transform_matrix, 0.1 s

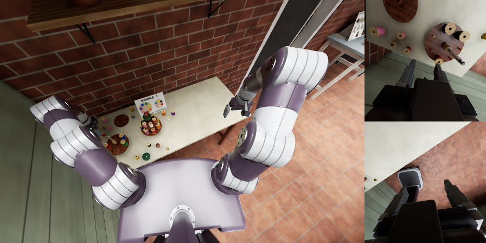R 383 -339 1133, 0 0 -100, 0 -100 0, 94. L 434 514 980, 1 0 -100, -84 -55 -1, 48. Base. Camera 5 -6 1738, 51 -5 -86, -10 -100 0
right matrix: 1.000 0.000 0.001 0.383 0.000 -1.000 0.000 -0.339 0.001 0.000 -1.000 1.133; gripper: 0.094
left matrix: 0.546 -0.838 0.008 0.434 -0.838 -0.546 0.002 0.514 0.003 -0.008 -1.000 0.980; gripper: 0.048
base: 0.000 0.000 0.000

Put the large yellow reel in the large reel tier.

right matrix: 1.000 0.000 -0.002 0.386 0.000 -1.000 0.000 -0.339 -0.002 0.000 -1.000 1.132
left matrix: 0.546 -0.838 0.005 0.436 -0.838 -0.546 0.002 0.515 0.001 -0.005 -1.000 0.980
base: 0.049 0.009 0.002
